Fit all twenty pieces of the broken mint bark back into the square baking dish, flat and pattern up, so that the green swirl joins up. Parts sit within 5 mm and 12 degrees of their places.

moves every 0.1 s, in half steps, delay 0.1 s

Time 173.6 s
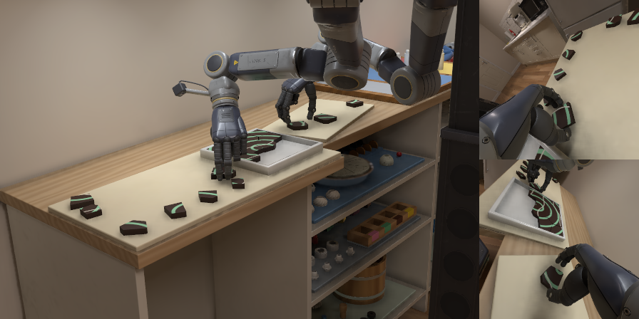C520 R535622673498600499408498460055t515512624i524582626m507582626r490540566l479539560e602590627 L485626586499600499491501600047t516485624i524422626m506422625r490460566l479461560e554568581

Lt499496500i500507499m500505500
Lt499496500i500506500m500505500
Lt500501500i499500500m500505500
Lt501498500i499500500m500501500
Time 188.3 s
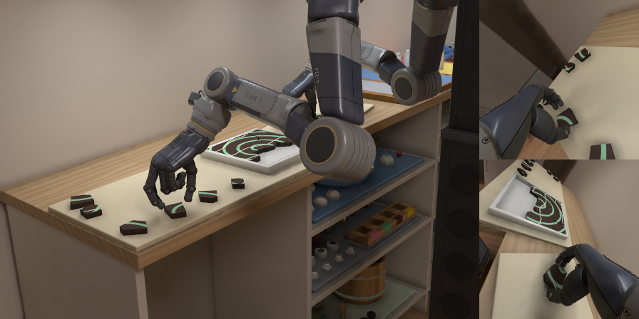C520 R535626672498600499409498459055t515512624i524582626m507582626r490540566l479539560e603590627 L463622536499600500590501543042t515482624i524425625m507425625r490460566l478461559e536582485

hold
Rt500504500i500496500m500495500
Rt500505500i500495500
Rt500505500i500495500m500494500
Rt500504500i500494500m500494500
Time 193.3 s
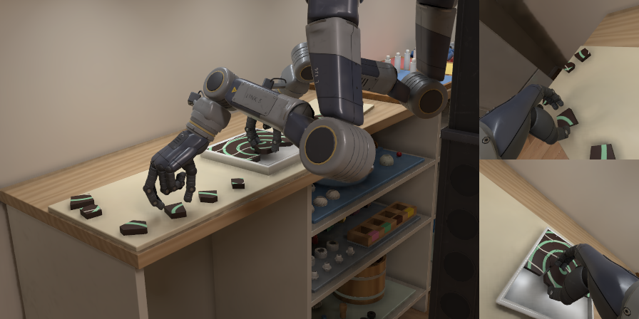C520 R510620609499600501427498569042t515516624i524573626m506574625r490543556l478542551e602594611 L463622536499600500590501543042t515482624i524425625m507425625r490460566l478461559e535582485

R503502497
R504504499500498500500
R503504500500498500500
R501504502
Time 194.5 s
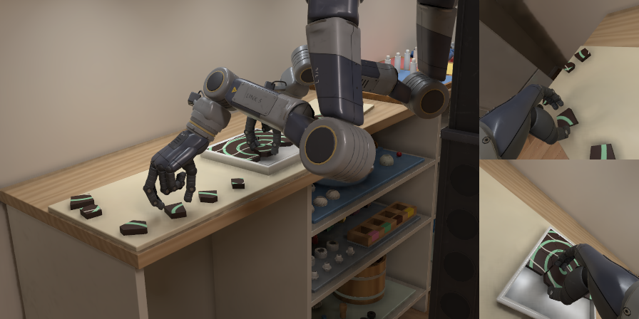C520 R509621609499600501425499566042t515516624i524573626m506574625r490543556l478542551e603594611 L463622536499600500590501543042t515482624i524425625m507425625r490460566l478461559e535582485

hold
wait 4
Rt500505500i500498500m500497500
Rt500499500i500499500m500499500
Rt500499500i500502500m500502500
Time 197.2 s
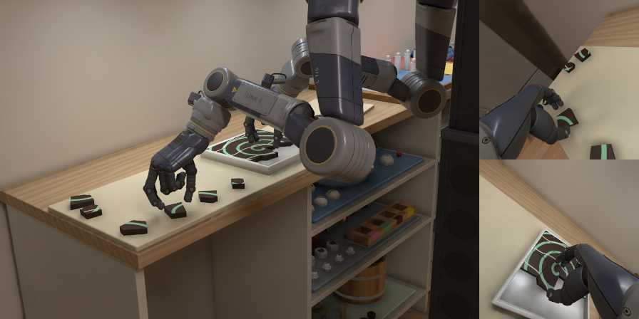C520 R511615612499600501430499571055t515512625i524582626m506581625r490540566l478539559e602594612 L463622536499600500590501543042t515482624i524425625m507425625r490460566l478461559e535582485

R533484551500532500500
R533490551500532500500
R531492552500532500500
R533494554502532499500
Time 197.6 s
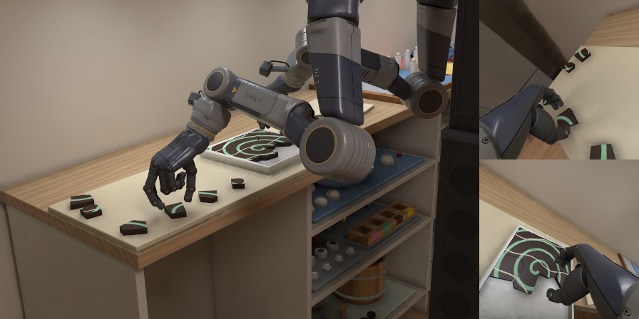C520 R518612623499600501449499586055t515512625i524582626m506581625r490540566l478539559e603594611 L463622536499600500590501543042t515482624i524425625m507425625r490460566l478461559e535582485

R534496552502532499500
R534496552500532500500
R533496551500530500500
R533496551502530499500
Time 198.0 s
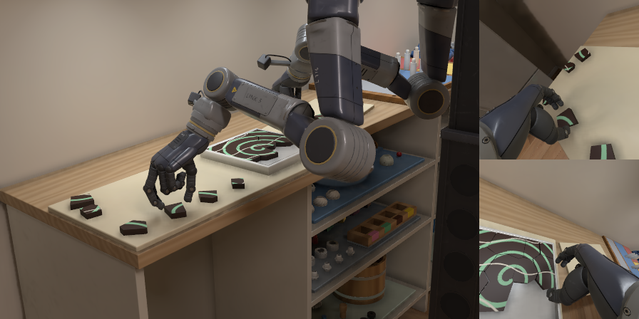C520 R525611635499600501471499596055t515512625i524582626m506581625r490540566l478539559e604594610 L463622536499600500590501543042t515482624i524425625m507425625r490460566l478461559e535582485

R533496551502532499500
R534496552500532500500
R533496554501532502500
R531496552503532500500t500501500i500499500m500499500
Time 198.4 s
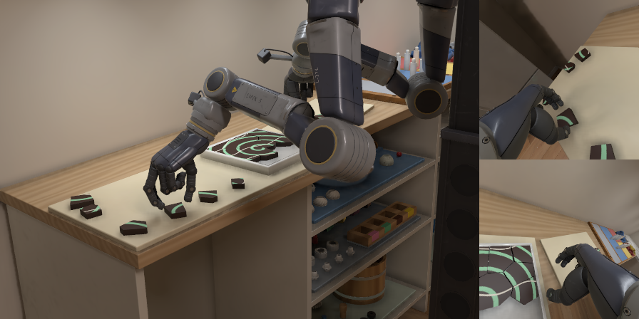C520 R532611646500600501495499600055t515512625i524582626m506581625r490540566l478539559e604594611 L463622536499600500590501543042t515482624i524425625m507425625r490460566l478461559e536582485

R533498551502532499500
R534500550500532500500
R534500550500530500500
R533500551500530500500
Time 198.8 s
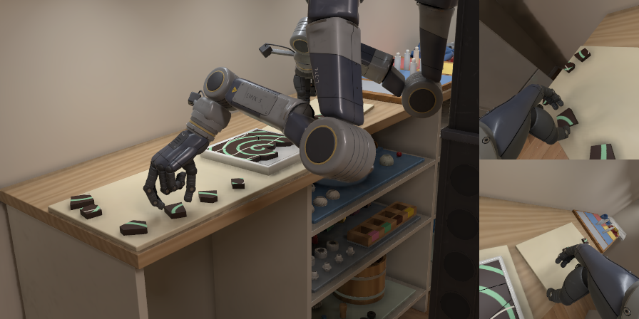C520 R539611658500600502519498598053t515512625i524581626m506581625r490540566l478539559e602593613 L463622536499600500590501543042t515482624i524425625m507425625r490460566l478461559e536582485

R531502552500532500500m500501500
R531502552500532500500e488496523
R534502552502532499500
R533502551502532499500
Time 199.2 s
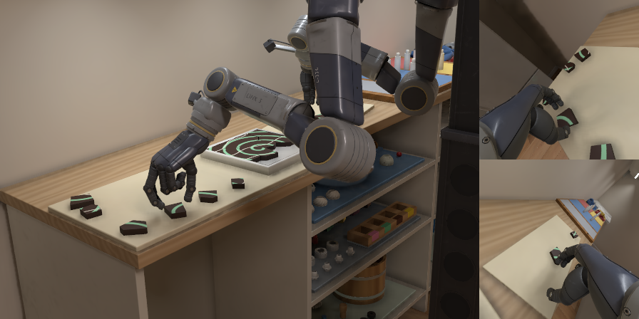C520 R545611670501600502542498591054t515513625i524581626m506581625r490540566l478539559e599593617 L463622536499600500590501543042t515482624i524425625m507425625r490460566l478461559e536582485

R530504551500530500500m500499500
R530508551500530500500
R530516551500532500500
R529522546501530502500
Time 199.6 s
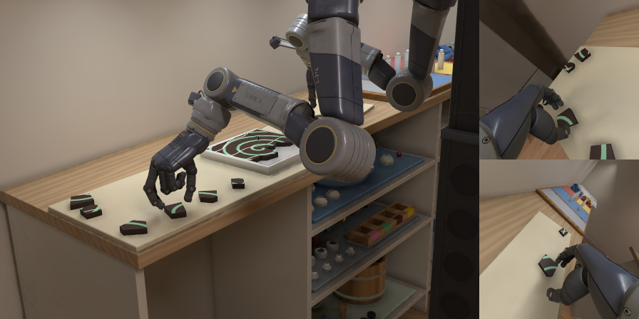C520 R552613681502600501563498578053t515513625i524581626m506581625r490540566l478539559e596591622 L463622536499600500590501543042t515482624i524425625m507425625r490460566l478461559e536582485

R522532532501520502500
R513536515502510499500
R507528505
R503516500
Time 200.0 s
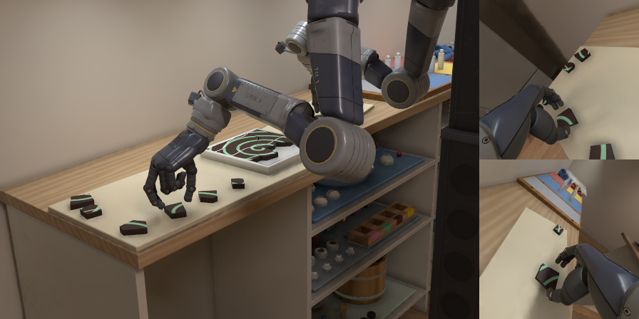C520 R556620687502600501573498569053t515513625i524581626m506581625r490540566l478539559e596591622 L463622536499600500590501543042t515482624i524425625m507425625r490460566l478461559e536582485

hold
hold
hold
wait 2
R500504500498502501500
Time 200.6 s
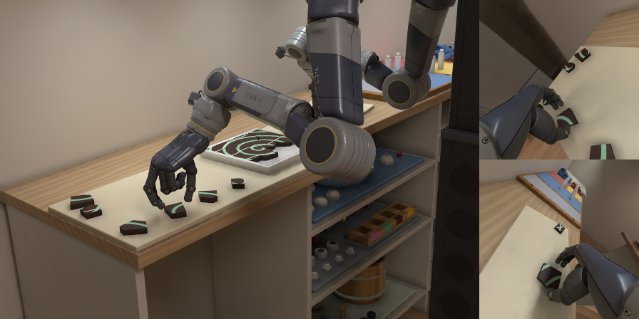C520 R556621687502600502573497569053t515513625i524581626m506581625r490540566l478539559e596591622 L463622536499600500590501543042t515482624i524425625m507425625r490460566l478461559e536582485

R498510501498504501500
R498514501501504502500
R500516500501504502500
R502514499
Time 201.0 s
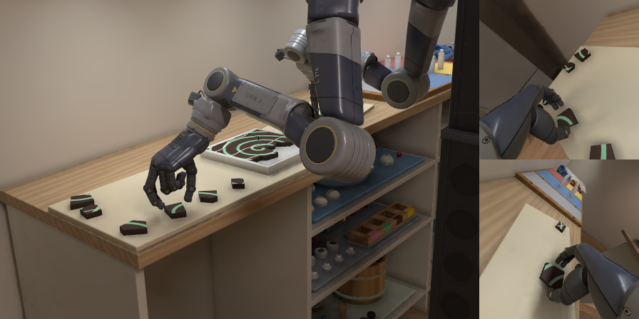C520 R555624688501600501575498567053t515513625i524581626m506581625r490540566l478539559e595591622 L463622536499600500590501543042t515482624i524425625m507425625r490460566l478461559e536582485

R500510500
hold
hold
Rt500504500i500496500m500496500
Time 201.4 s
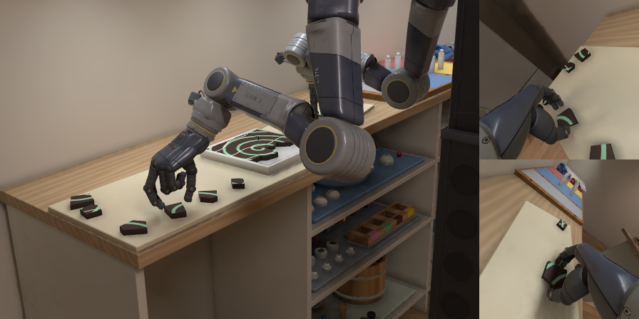C520 R555626688501600501575498566053t515513625i524581626m506581625r490540566l478539559e595591622 L463622536499600500590501543042t515482624i524425625m507425625r490460566l478461559e536582485

Rt500505500i500495500m500495500
Ri500494500m500495500
Rt500504500i500494500m500495500
Rt500504500i500494500m500495500
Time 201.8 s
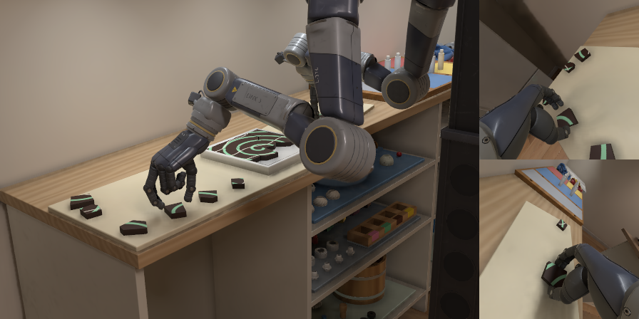C520 R555626688501600501575498566043t515517625i524575626m506576626r490540566l478539559e595591622 L463622536499600500590501543042t515482624i524425625m507425625r490460566l478461559e536582485

Rt500499500i500493500m500500499
Rt500503499i500497499m500499499l501500500
Rt500509499i499497499m500497499r500500498l501500499
Rt501512498i499497499m500496499r500500497l501500497
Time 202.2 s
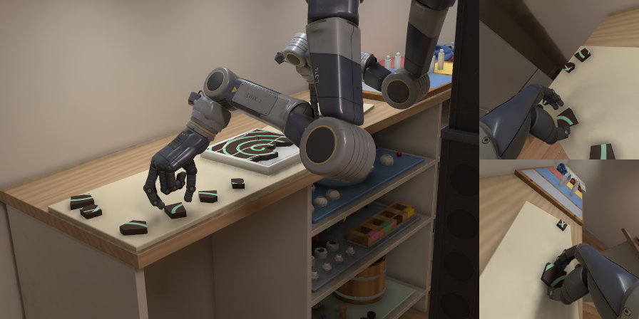C520 R555626688501600501575498566042t515516624i524572626m506574625r490540565l479539559e595591622 L463622536499600500590501543042t515482624i524425625m507425625r490460566l478461559e536582485

Rm500496499
Ri500495499m500495499r500500497l501500497
Rr500500497
Rl500500498
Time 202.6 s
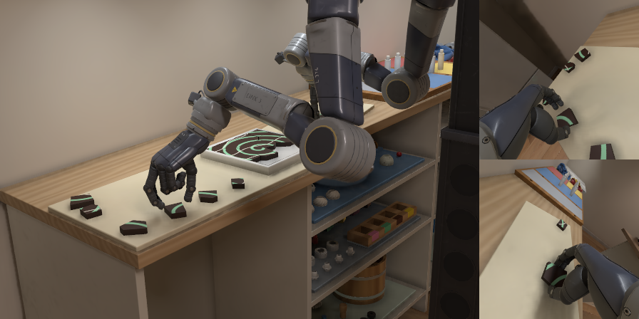C520 R555626688501600501575498566041t515517624i524572626m506574625r490540561l479539555e595591622 L463622536499600500590501543042t515482624i524425625m507425625r490460566l478461559e536582485

Ri499495499r500500497l500500498
hold
Rr500501497l500501498
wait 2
R503496500t501509499r500501499l500501499
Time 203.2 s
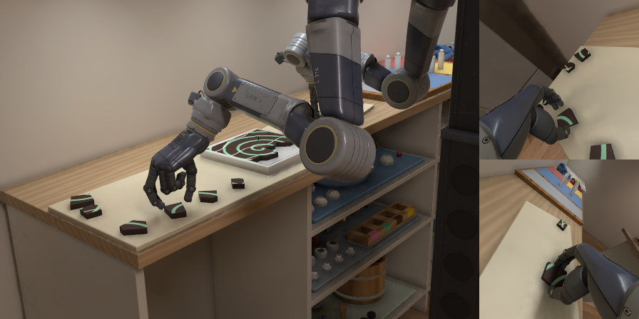C520 R555626688501600501575498566041t515517624i524572626m506574625r490541557l479540552e595591622 L463622536499600500590501543042t515482624i524425625m507425625r490460566l478461559e536582485

R503492500
R502484499
R500476497500498500500r499501499l500501499
R497466490500490500500
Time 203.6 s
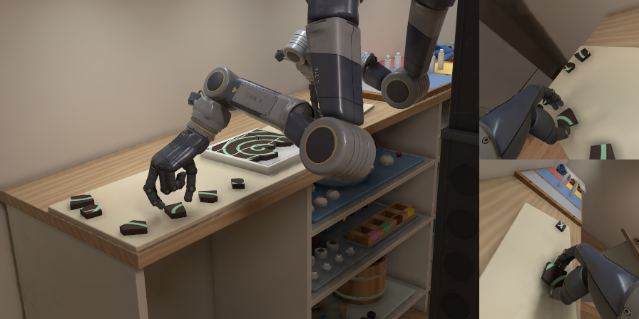C520 R555623688501600501574498567041t516517624i524572626m506574625r490542557l478542551e595591623 L463622536499600500590501543042t515482624i524425625m507425625r490460566l478461559e536582485

R494460481500482500500
R489466472500474500500
R487474466500468500500
R486482465500466500500
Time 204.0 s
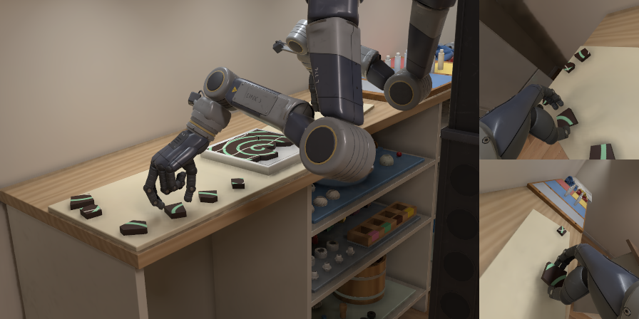C520 R552615682501600502560498580041t516517624i524572625m506574625r490542556l478542551e598592620 L463622536499600500590501543042t515482624i524425625m507425625r490460566l478461559e536582485

R484488466500468500500
R484490466500468500500
R486492468500466500500
R486492468500466500500
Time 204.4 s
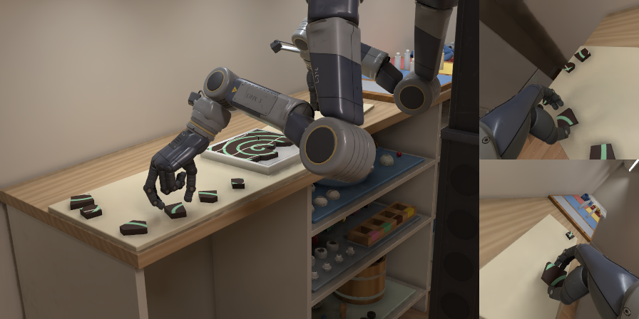C520 R548613675501600502538498592041t516517624i524572625m506574625r490542556l478542551e602593615 L463622536499600500590501543042t515482624i524425625m507425625r490460566l478461559e536582485

R487492466500468500500
R487494464498468501500
R485494463498466501500
R485494463500466500500
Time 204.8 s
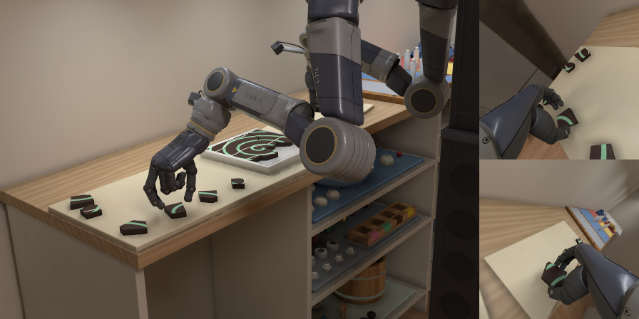C520 R545612667500600502513498599041t516517624i524572625m506574625r490542556l478542551e606594610 L463622536499600500590501543042t515482624i524425625m507425625r490460566l478461559e535582485

R486496465500468500500
R484498466500468500500
R486496468501466502500
R486496468500466503500
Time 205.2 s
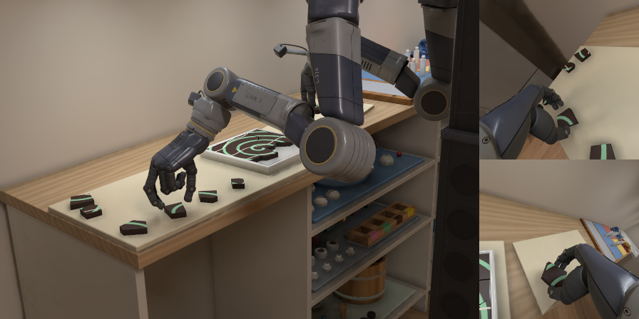C520 R541611659500600502488498599041t516517624i524572625m506574625r490542556l478542551e611594606 L463622536499600500590501543042t515482624i524425625m507425625r490460566l478461559e535582485

R484498466498468501500
R486498465500468500500
R489496465500466500500
R487496466500466500500
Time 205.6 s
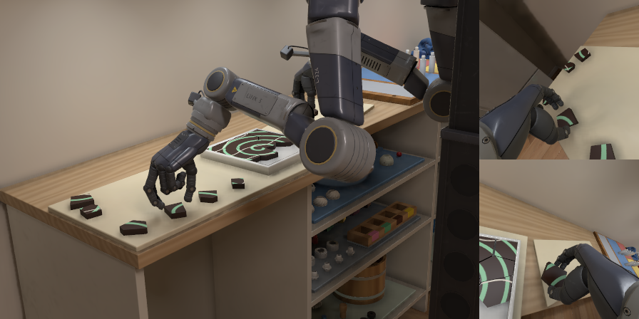C520 R537611652499600502463498593041t516517624i524572625m506574625r490542556l478542551e614594602 L463622536499600500590501543042t515482624i524425625m507425625r490460566l478461559e535582485

R486498465500466500500
R484498466500466500500
R484498466498468501500
R486498468498468501500
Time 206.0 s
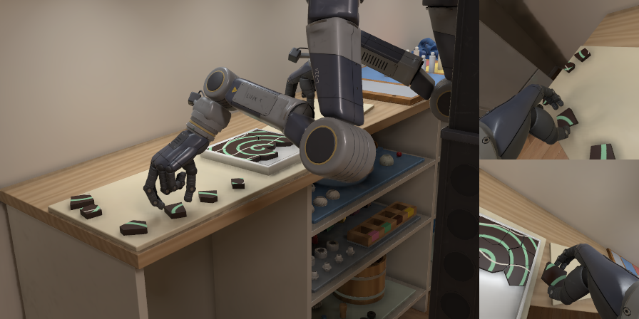C520 R533610644499600501440498580041t516517624i524572625m506574625r490542556l478542551e616594600 L463622536499600500590501543042t515482624i524425625m507425625r490460566l478461559e535582485

R486498468500466500500
R486498465500466500500
R486498465500468503500
R486498465500468503500
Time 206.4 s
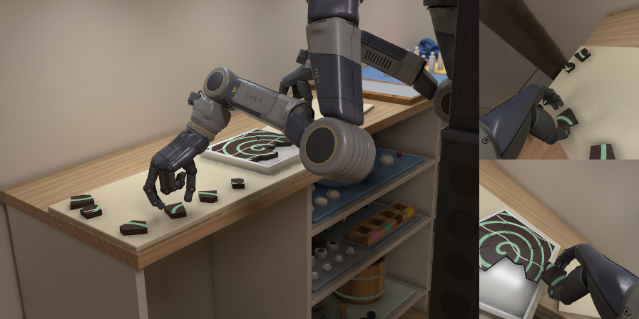C520 R530610637499600501422498562041t516517624i524572625m506574625r490542556l478542551e618594599 L463622536499600500590501543042t515482624i524425625m507425625r490460566l478461559e535582485

R486498465500466500500
R486498465500466500500
R487500466498468501500
R487500466498468501500
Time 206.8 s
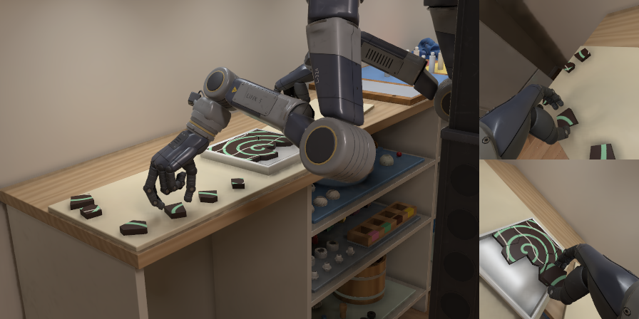C520 R526610629498600501409498540041t516517624i524572625m506574625r490542556l478542551e618594599 L463622536499600500590501543042t515482624i524425625m507425625r490460566l478461559e535582485

R487498466500466500500
R487498466500466500500
R487498466500468500500
R487500466500468500500
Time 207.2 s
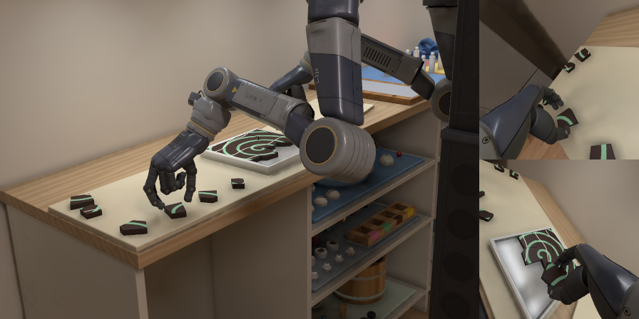C520 R522610622498600501401498516041t516517624i524572625m506574625r490542556l478542551e616594601 L463622536499600500590501543042t515482624i524425625m507425625r490460566l478461559e535582485

R487502466498466501500
R487502466498466501500t499510499m500495499r500501500
R487502466500468500500
R487500466500468500500
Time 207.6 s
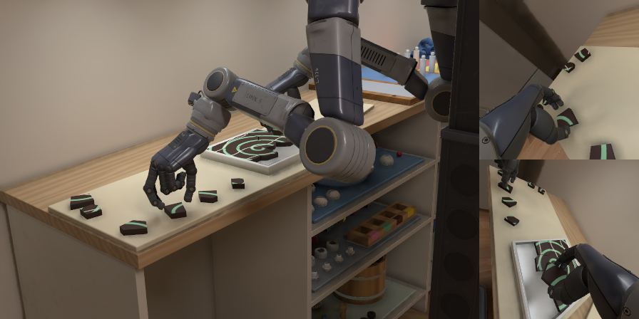C520 R519611614498600500400498490041t515517624i524572625m506574625r490543556l478542551e612594604 L463622536499600500590501543042t515482624i524425625m507425625r490460566l478461559e535582485

R487500466498466501500
R484500466498466501500
R484502466500468500500t501509499
R484502466500468500500
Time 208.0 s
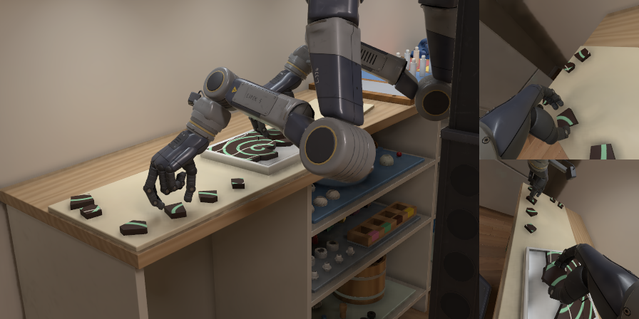C520 R515611607498600499406498465041t514517624i524572625m506574625r490543556l478542551e607594609 L463622536499600500590501543042t515482624i524425625m507425625r490460566l478461559e535582485

R486502465500466500500
R487506466500466500500
R488510468498468501500
R488516468498470501500e478494524
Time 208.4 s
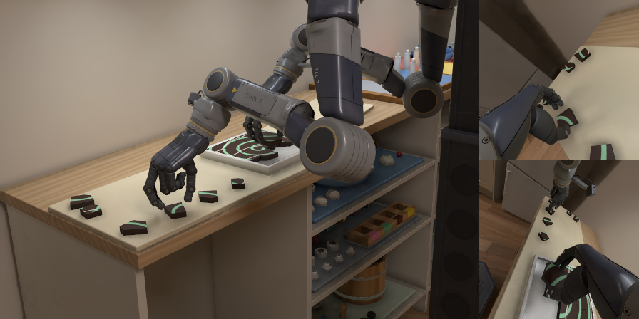C520 R512613599499600499418498442041t515517624i524572625m506574625r490543556l478542551e601593613 L463622536499600500590501543042t515482624i524425625m507425625r490460566l478461559e535582485

R490520469500474500500
R494524481500484500500t502510499i500496500
R499524490498492501500
R503518497
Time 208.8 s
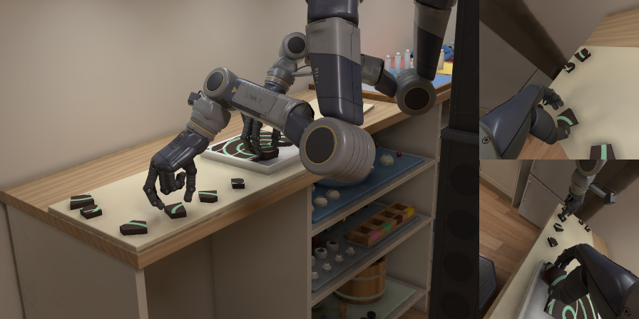C520 R510618595499600499427498432041t516517625i524572626m506574625r490543556l478542551e599593616 L463622536499600500590501543042t515482624i524425625m507425625r490460566l478461559e536582485

R504510502
hold
R501500502
hold
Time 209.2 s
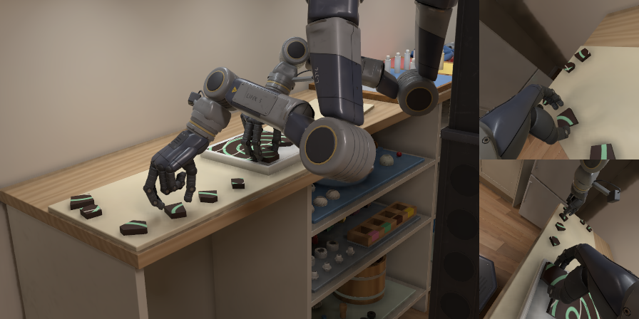C520 R510620595499600498427498432041t516517625i524572626m506574625r490543556l478542551e600593615 L463622536499600500590501543042t515482624i524425625m507425625r490460566l478461559e536582485

hold
hold
R502500496
R500502494500498500500
R500504497
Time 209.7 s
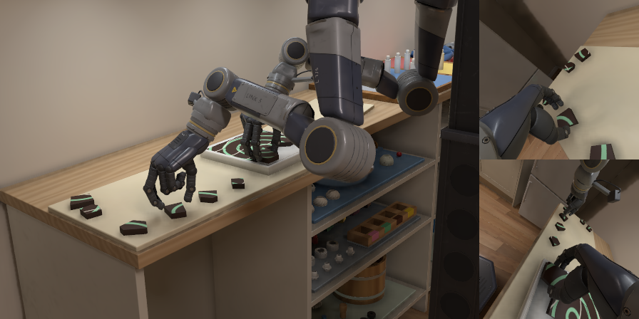C520 R509620594499600498427498431041t516517625i524572626m506574625r490543556l478542551e599593615 L463622536499600500590501543042t515482624i524425625m507425625r490460566l478461559e536582485

R500504497
R502504499
R502502499
R503500500
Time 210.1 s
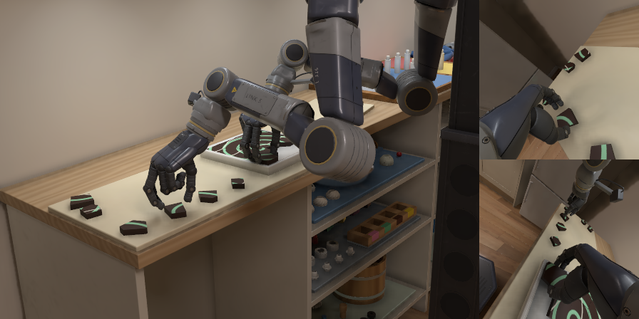C520 R509621594499600498428498431041t516517625i524572626m506574625r490543556l478542551e599593615 L463622536499600500590501543042t515482624i524425625m507425625r490460566l478461559e536582485

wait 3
R503500500
hold
Rt499509499
hold
hold
R503500503
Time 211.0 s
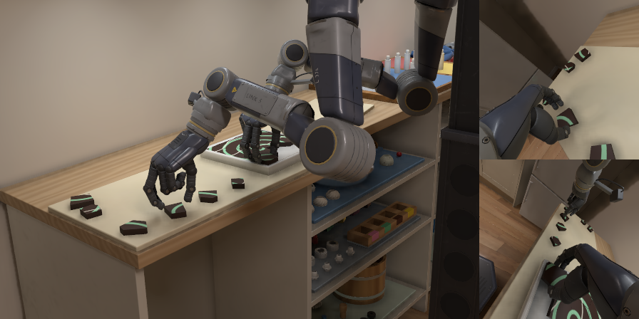C520 R509621594499600498428498431041t515517625i524572626m506574625r490543556l478542551e599593615 L463622536499600500590501543042t515482624i524425625m507425625r490460566l478461559e536582485

R503500503500498500500
R503500503
R503500503
Rt501510499
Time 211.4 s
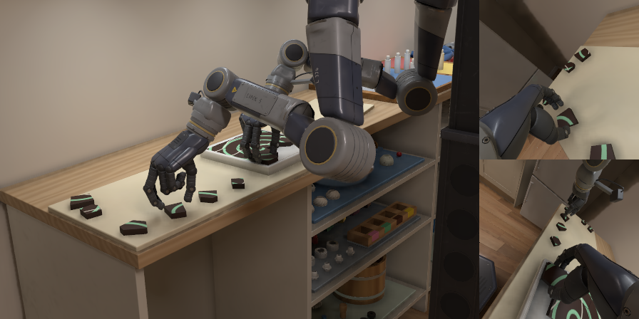C520 R509621594499600498428498430041t515517625i524572626m506574625r490543556l478542551e599593616 L463622536499600500590501543042t515482624i524425625m507425625r490460566l478461559e536582485

Rt501507499i500497499m500496499
Rt500502500i500499500m500499500
Rt500499500i500501500m500501500
Rt500498500i500502500m500502500
Rt500497500i500504500m500503500
Rt500496500i500505500m500504500
